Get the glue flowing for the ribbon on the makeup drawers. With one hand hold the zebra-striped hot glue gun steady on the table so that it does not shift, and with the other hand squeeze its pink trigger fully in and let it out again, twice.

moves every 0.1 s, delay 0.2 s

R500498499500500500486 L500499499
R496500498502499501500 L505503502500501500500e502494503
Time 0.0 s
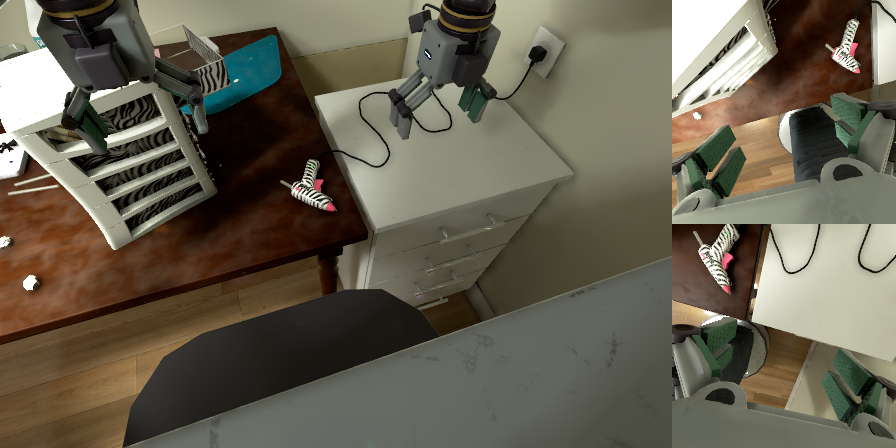C556 R542592359500600500595500531112e622511303 L442577336500600500595500531112e374559274

R489502498505497503470 L514509508500504500500e505486507
R482504496507495504500 L524516515499505500500e511480513
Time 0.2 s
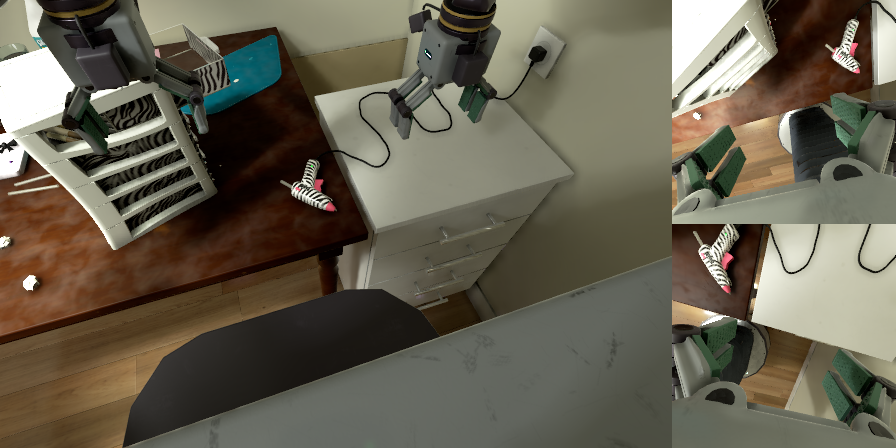C556 R542592359500600500595500531109e622511303 L443577336500600500595500530112e374559274

R478506495508495504480 L531522522499506500495e519476519
R475508492508495505500 L533524527499506499500e525482523
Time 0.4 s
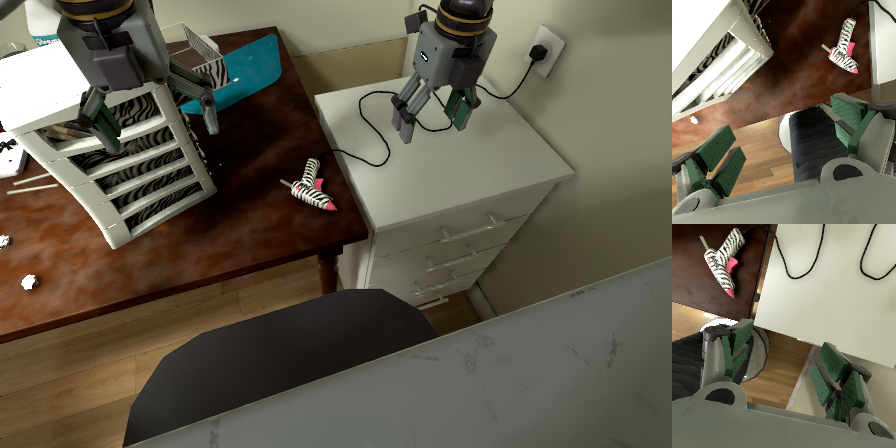C556 R539592359497600504594501533081e623510303 L446579339500600499596501527112e375555275

R474510489508494505475e493497506 L531526528500506499493
R473508488508494505500 L530525527500506499500
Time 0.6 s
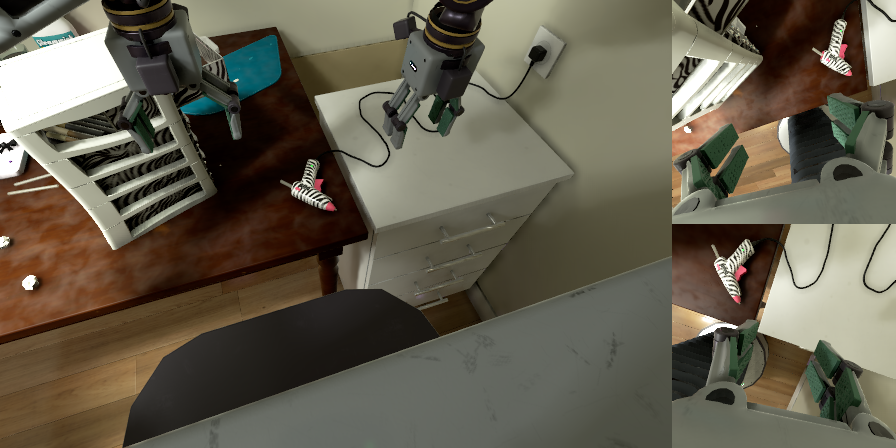C556 R534594358494599510593502537066e622510303 L453585344499600498597501523107e378550279

R473507487508494505476 L528524526500506499493
R474510487508494505500 L526526525500506500500
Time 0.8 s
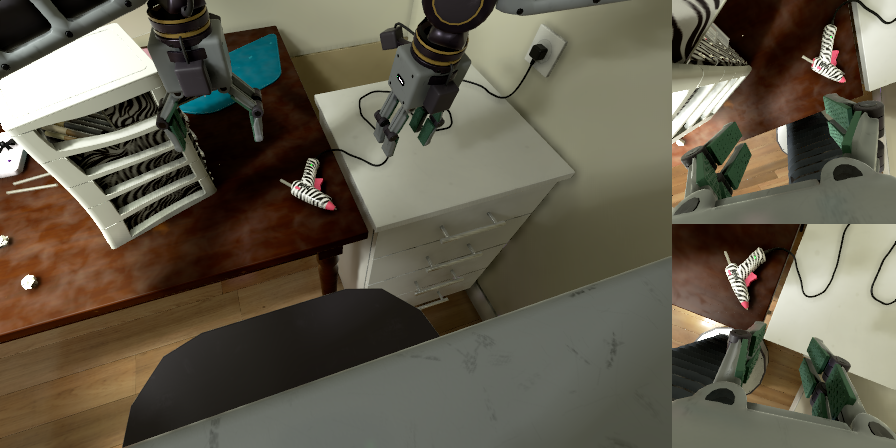C556 R528597356490598515591503541049e621510304 L460591350500600497598501519100e384549284

R475510488508494506475 L524525525500507500493
R475511491508495506500 L523523524500507499500
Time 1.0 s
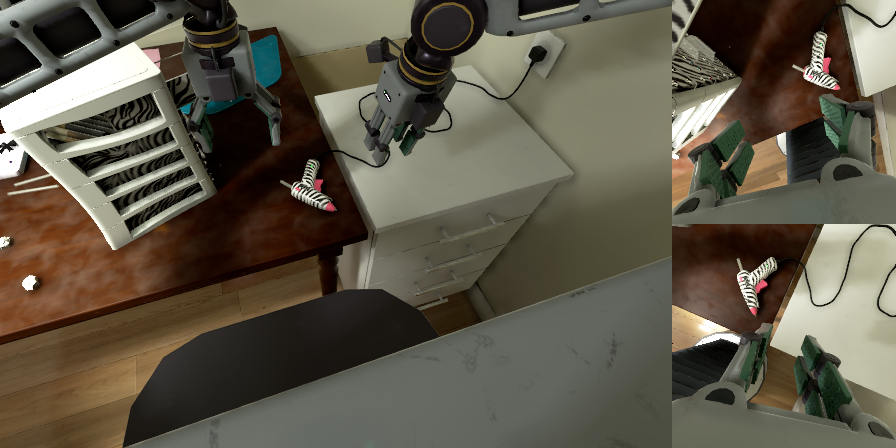C556 R523599353486597520589503545033e619508305 L466597356500600496599501514094e391551289

R474511493508495506476 L523523523500506499493
R473511496508494505500 L521522521500506499500
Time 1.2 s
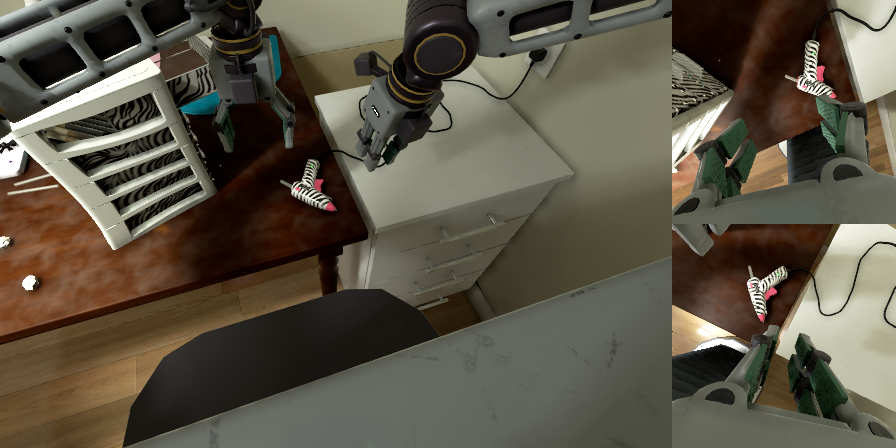C556 R518601351482595525587504549017e616507307 L471602361499600495600502509087e398552293

R473511500509494505500 L519521518500506500493
R473511505509494505500 L518520516500506500500
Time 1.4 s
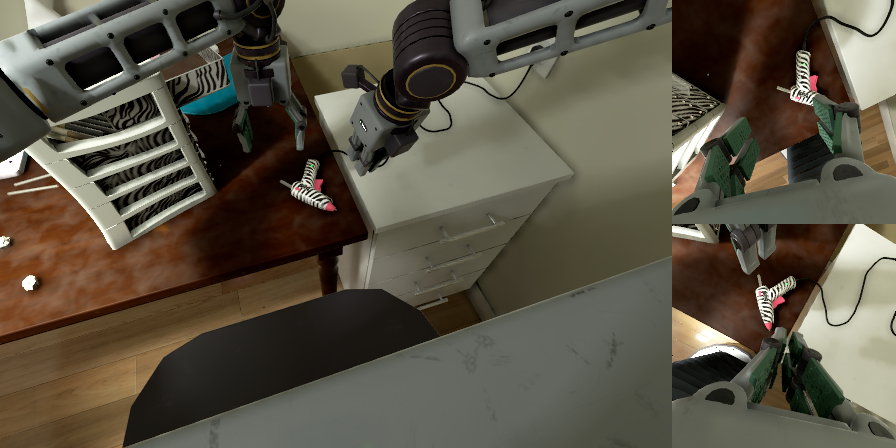C556 R512604350477593530585504552000e613506309 L475607366499600494600501505080e404554296

R473511507508494505500 L517519514500506499494
R474510510508494506500e486513520 L516518512500507499500
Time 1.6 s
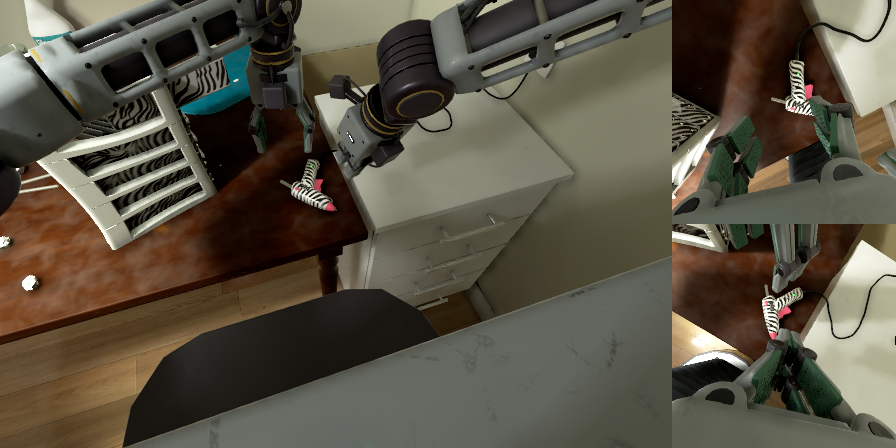C556 R506607351473590534583503556000e608505312 L479611370499600493600501501073e411556298

R475509512508494506500e492524521 L515516509500507500500
R477508514508494506500e495526520 L513514507500506500500
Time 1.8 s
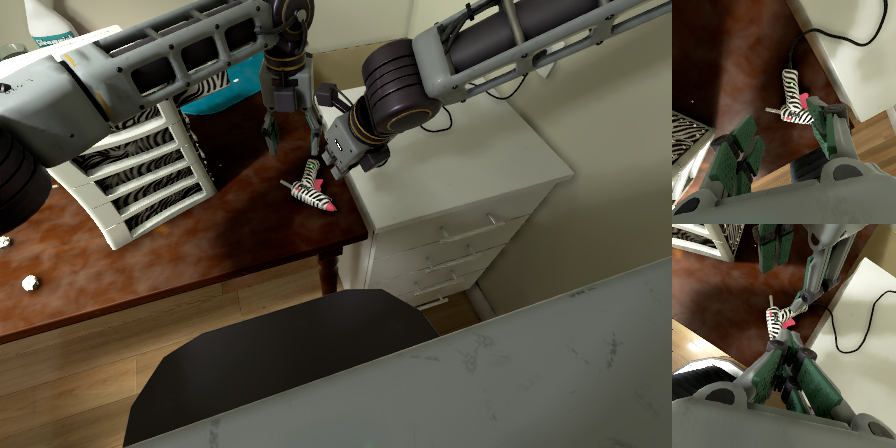C556 R501610353469587538580503560000e604505316 L483616373499600493600500496067e417557300

R479507514509495505500e493522517 L511511504500506499500
R482504512508495505500e494517513 L507507502500506499500
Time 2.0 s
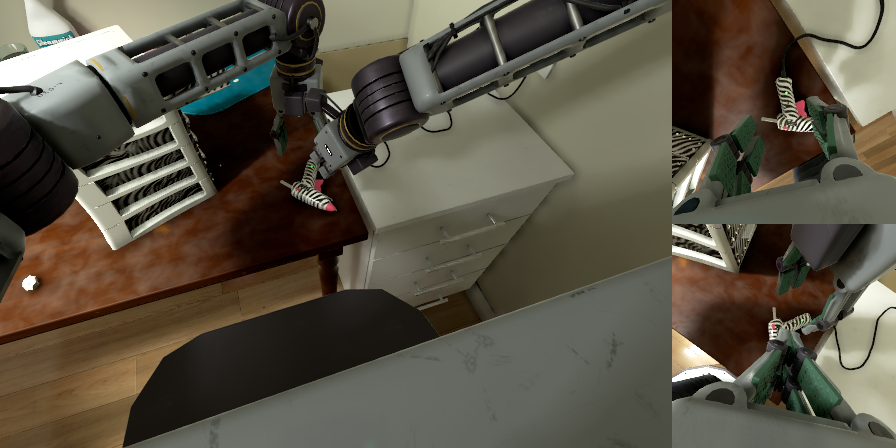C556 R496612356464584541577502563000e602509320 L486619375498600492600501491067e422559301

R486503510507496504500e497513509 L504504500500505500503
R492501507505497503500 L501500500500503500503
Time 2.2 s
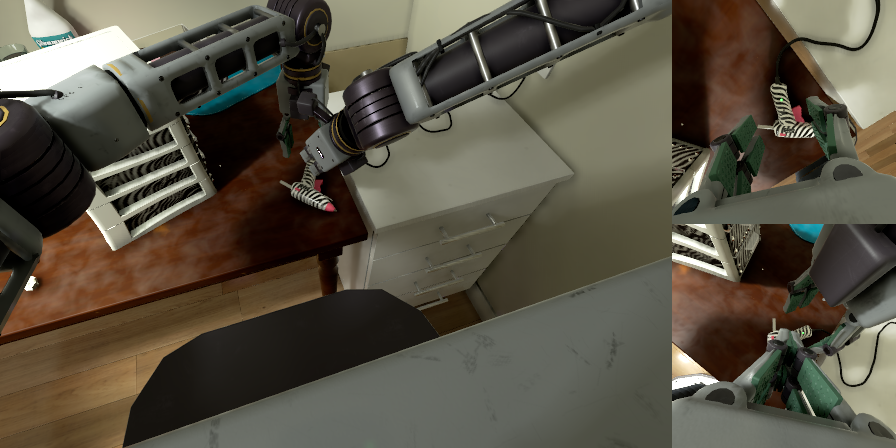C556 R491614359459580545575501566000e600513323 L488622376499600492599500486067e426560301

hold
L500498499500500500496
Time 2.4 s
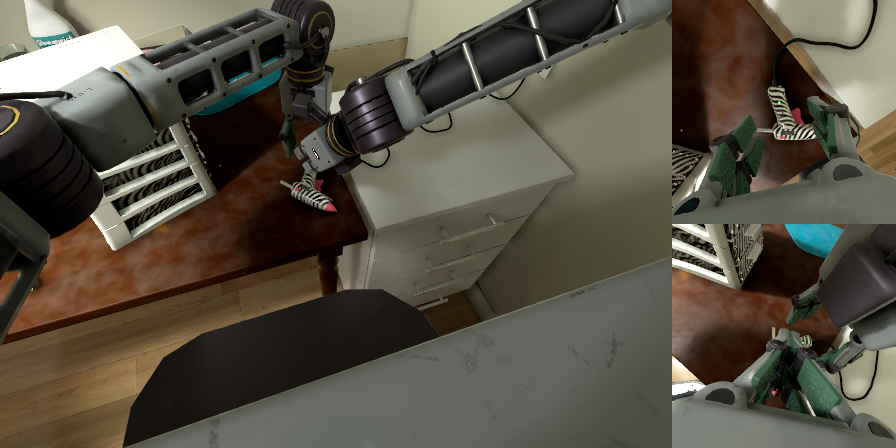C556 R489614361456577547573500569000e599516325 L489623377498600491599500483070e428560302

L500498498
hold
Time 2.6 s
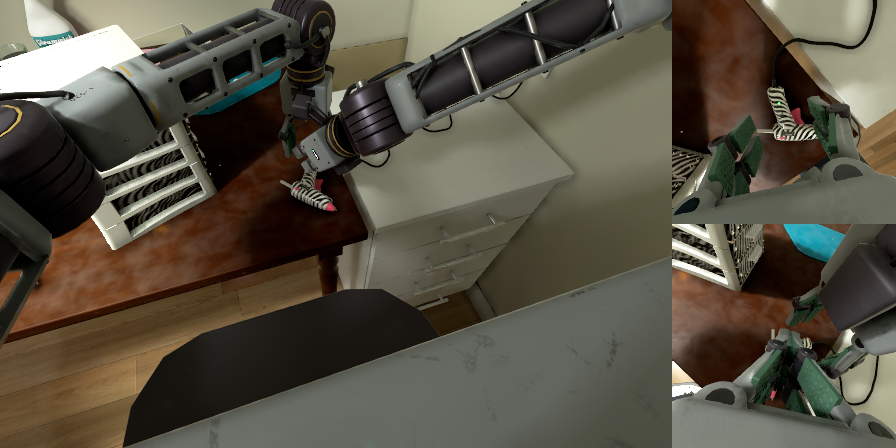C556 R489614361455576547572500569000e599517326 L489623377498600491599500483070e428561302

hold
hold
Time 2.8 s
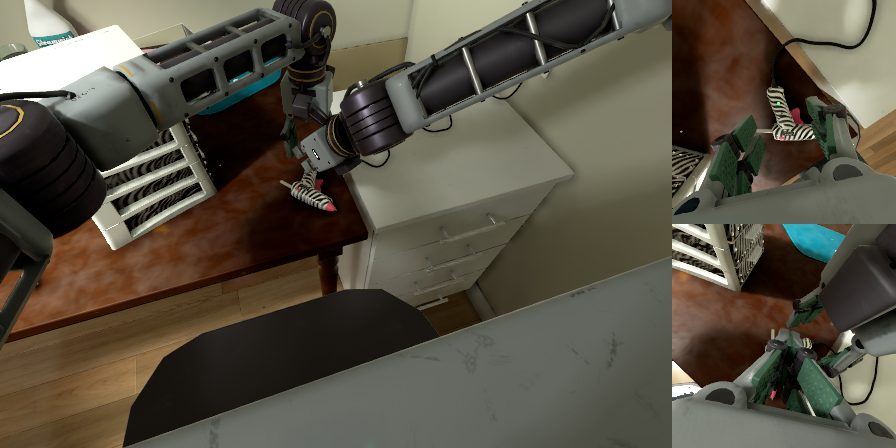C556 R489614361455576547572500569000e599517326 L489623377498600491599500483066e429561302

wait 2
R499498498 L499498498
R499497498 L499497497
R499497498
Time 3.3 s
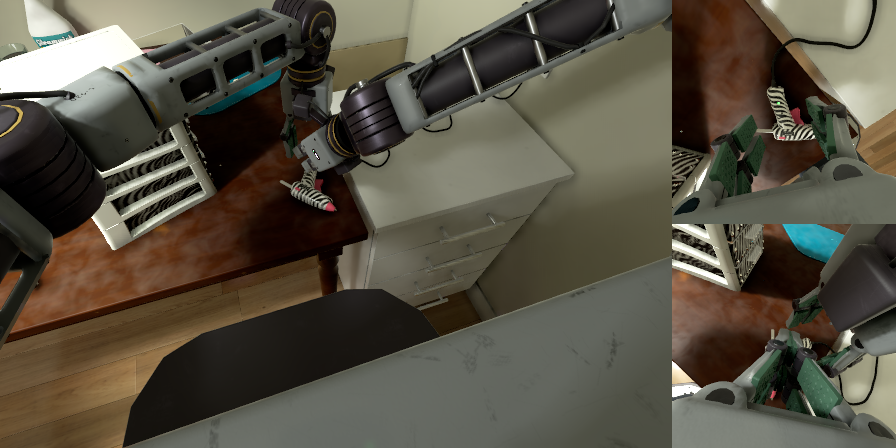C556 R489614361455576547572500569000e600517326 L489623377498600491599500483066e428560302

hold
hold
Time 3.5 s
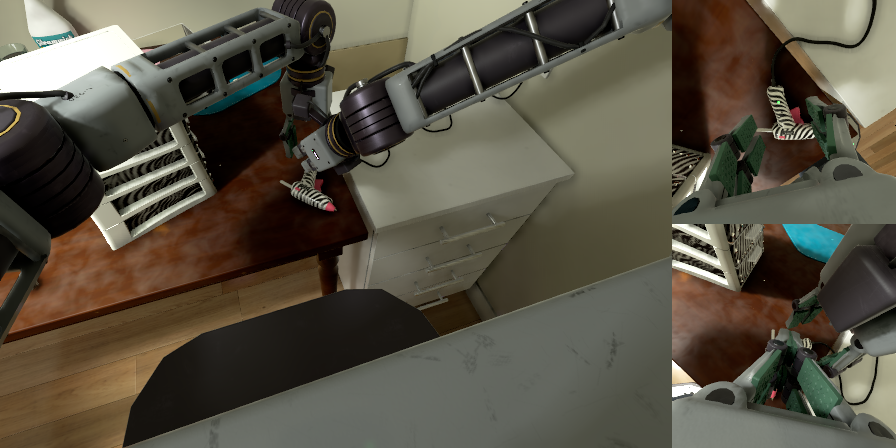C556 R489614361455576547572500569000e600517325 L489622377498600491599500483066e428560302

R498511499 L498511499
R497524500 L497524500
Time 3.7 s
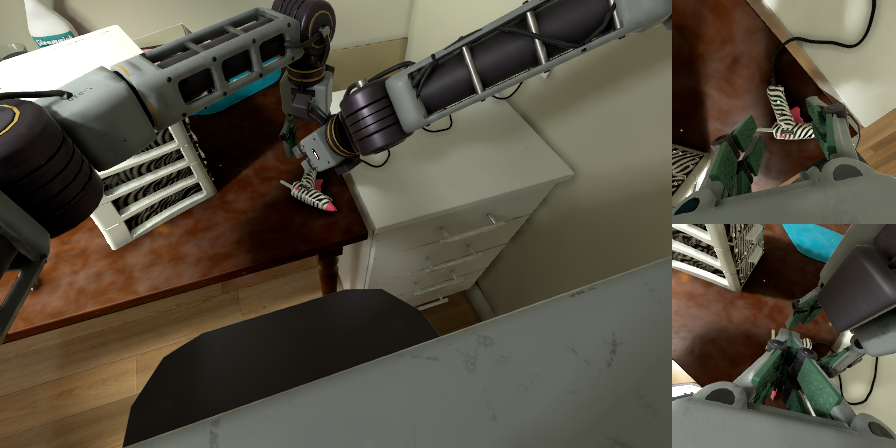C556 R489614361455576547572500569000e600517325 L489622377498600491599500483066e428560302

R497530500 L497530499
R498528499 L499527499
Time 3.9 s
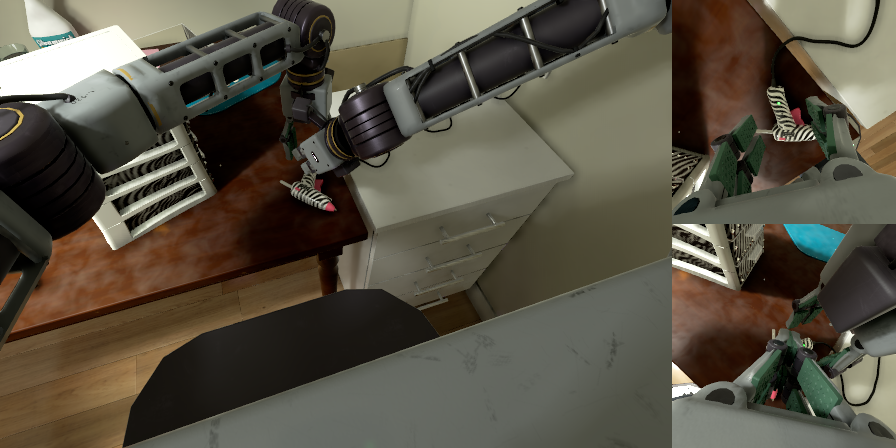C556 R488617361455576547572500569000e599518327 L489626377498600491599500483066e428561302

R500522498 L499522498
R500517498 L499517498
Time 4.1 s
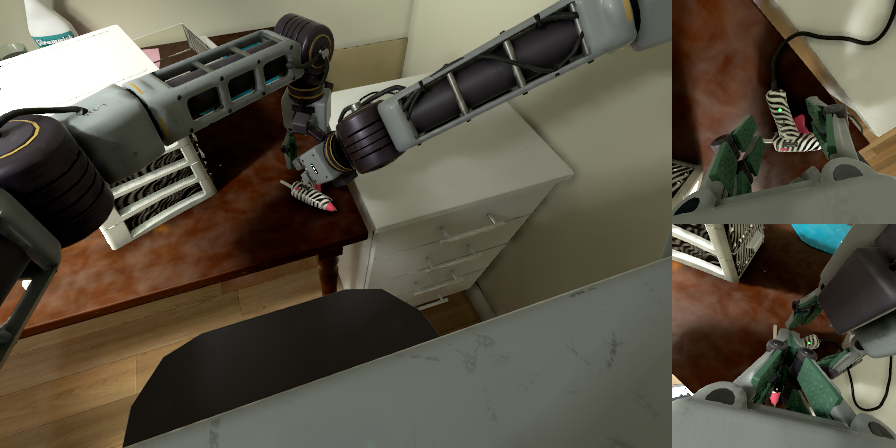C556 R488624361455576547572500569000e597522329 L489632377498600491599500483066e429564301

R500513498 L499510498
R500511498 L499506498
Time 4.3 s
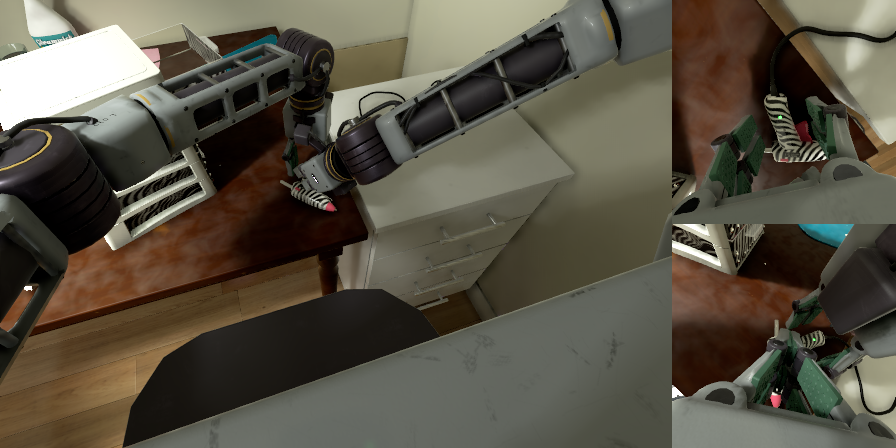C557 R488629361455576547572500569000e596526331 L488637377498600491599500483066e430567301

R500510499e495505504 L499502499
R500509499e492501504
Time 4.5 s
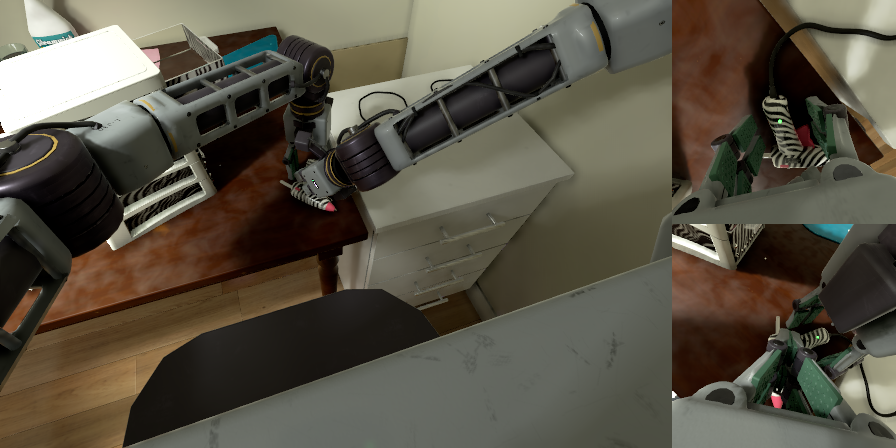C556 R488632361455576547572500569000e595528332 L488639377498600491599500483066e430568301

Re494500503
hold
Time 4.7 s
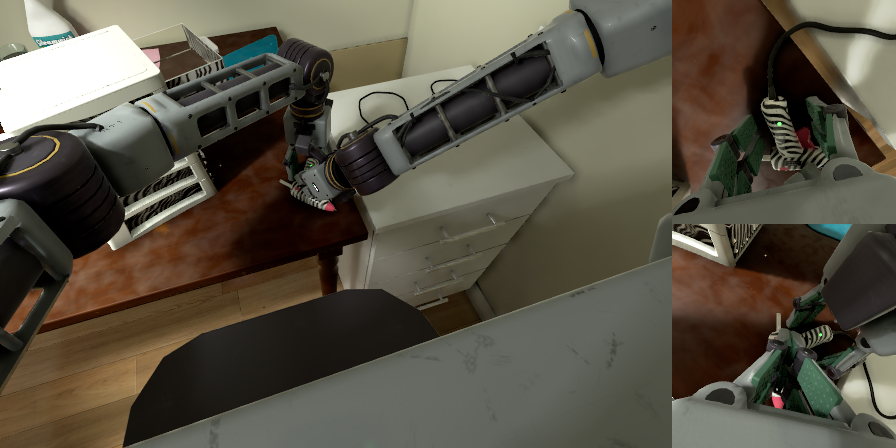C556 R488633361455575548572500569000e595530333 L488640377498600491599500483066e430568301

hold
hold
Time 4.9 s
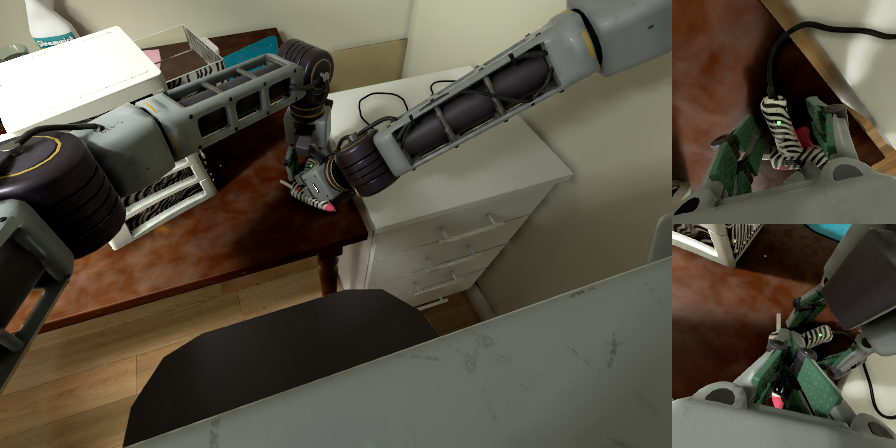C556 R488634362455575548572500569000e594529333 L488640377498600491599500483066e430569301

L499498499500500500466
hold
hold
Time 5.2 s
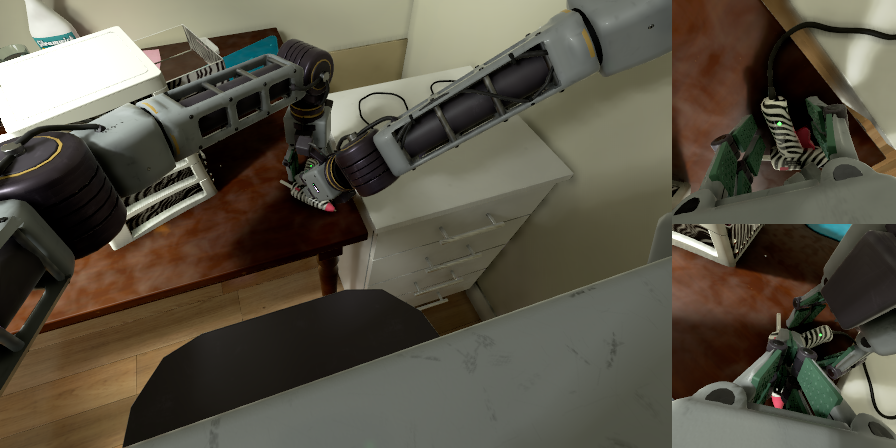C556 R488634362455575548572500569000e594529333 L488640377498600491599500483066e430569301

hold
hold
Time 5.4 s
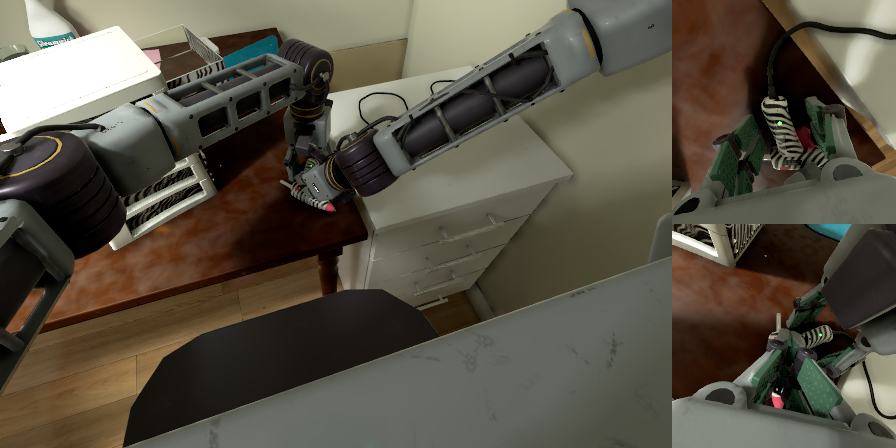C556 R488634362455575548572500569000e594529333 L488640377498600491599500483058e430568301

R501507499 L499500498
L499500498500501500527
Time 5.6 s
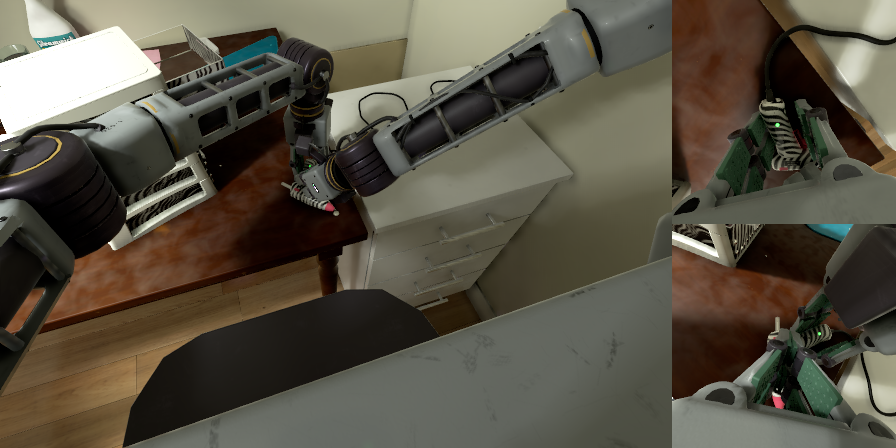C556 R487634362454575548572500569000e594529333 L488640377498600491599500483039e430568301

hold
hold
